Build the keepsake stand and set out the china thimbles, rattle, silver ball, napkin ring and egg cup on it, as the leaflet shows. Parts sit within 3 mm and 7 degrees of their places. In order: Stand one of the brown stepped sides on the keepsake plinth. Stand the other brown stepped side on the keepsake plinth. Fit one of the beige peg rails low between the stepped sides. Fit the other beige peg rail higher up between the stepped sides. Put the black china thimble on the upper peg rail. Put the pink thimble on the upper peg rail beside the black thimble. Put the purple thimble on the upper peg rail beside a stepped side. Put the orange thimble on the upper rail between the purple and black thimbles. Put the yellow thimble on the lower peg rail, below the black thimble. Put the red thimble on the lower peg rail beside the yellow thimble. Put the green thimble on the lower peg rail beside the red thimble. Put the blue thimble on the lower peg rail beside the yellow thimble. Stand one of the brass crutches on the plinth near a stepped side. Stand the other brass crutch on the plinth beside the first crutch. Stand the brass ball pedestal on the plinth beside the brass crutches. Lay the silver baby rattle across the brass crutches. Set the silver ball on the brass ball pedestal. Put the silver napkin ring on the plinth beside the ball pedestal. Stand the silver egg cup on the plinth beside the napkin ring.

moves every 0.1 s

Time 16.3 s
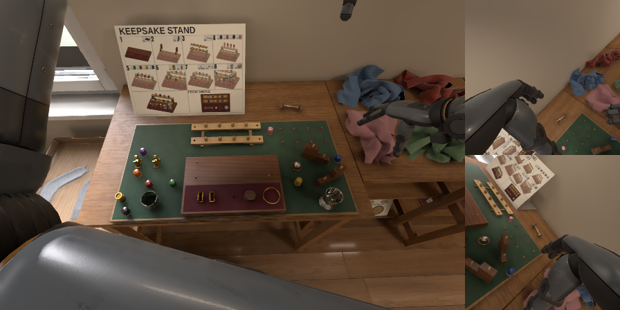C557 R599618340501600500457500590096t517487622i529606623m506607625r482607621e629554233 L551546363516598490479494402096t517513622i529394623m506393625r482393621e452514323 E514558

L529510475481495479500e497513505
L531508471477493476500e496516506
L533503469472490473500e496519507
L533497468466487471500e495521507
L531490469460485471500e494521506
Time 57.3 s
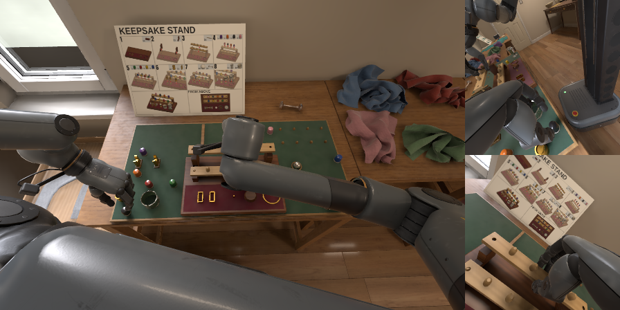C557 R499630339501600502492498600022t517527623i525565625m506566624r486565621e584595278 L426641302495598479400496504018t517478624i526430625m506456575r487460566e383522269 E514558

hold
R501503500501500500500
R501506500
R501507500
R500507500
R500506500t503532488m500494498
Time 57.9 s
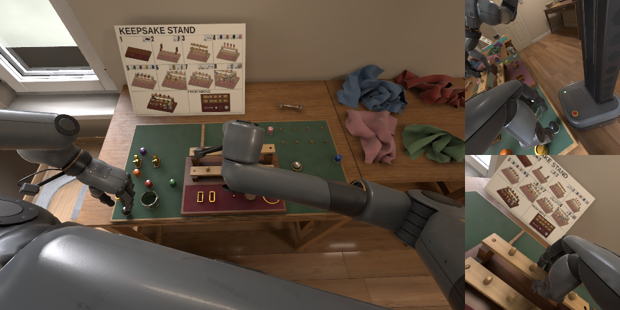C557 R499633339501600503492497600022t517527623i525565625m506565624r486565621e585595278 L426641302495598479400496504018t517478624i526430625m506456575r487460566e383522270 E514558

R500504500
R500502500
hold
hold
L500507499
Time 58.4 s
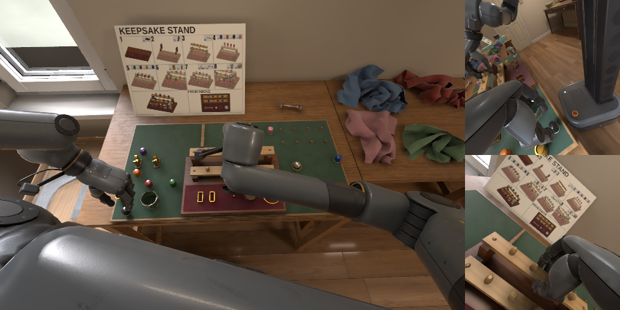C557 R499634339501600503493497600022t517527623i525565625m506566624r486565621e584596277 L426642302495598479400496504018t517478624i526430625m506456575r487460566e383522270 E514558

L500514498
L500518499
L500519500t500496500i500501500
L500516500t500494500i500504500
L499511500t500494500
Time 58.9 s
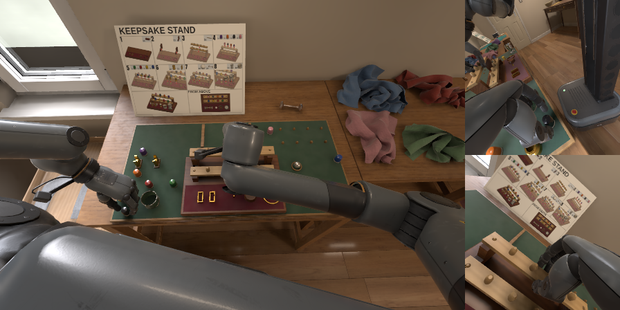C557 R499634339501600503493497600022t517527623i525565625m506566624r486565621e585596277 L426651301495598479400496504013t517474624i525432625m506456575r487460566e381528273 E514558

Lt500495500i500504500
L500501499t500496500i500504500
Lt500496500i500504500
Lt500495500i500504500
Lt500499500i500499500
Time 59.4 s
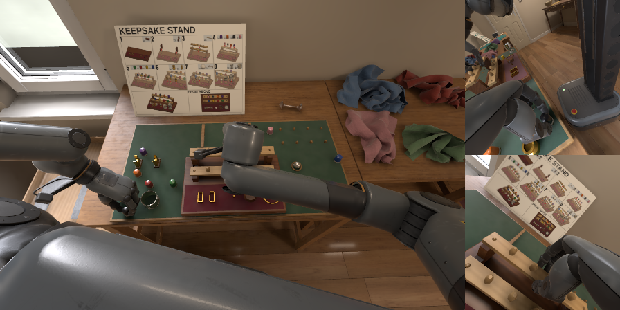C557 R499634339501600503493497600022t517527623i525565625m506566624r486565621e585596277 L426652301495598479400496504005t517469624i525437625m506456575r487460566e381529274 E514558

Lt500496499i500503499m500500499r500500499
Lt501494498i500506498m500500497r500500497
hold
Rt502524492i499484495m500496499r500496498 L500499500i499507498m500500497r500500497
R500501500t501508498i500495499m500499500r500499500 L500492500m500500497r500500497
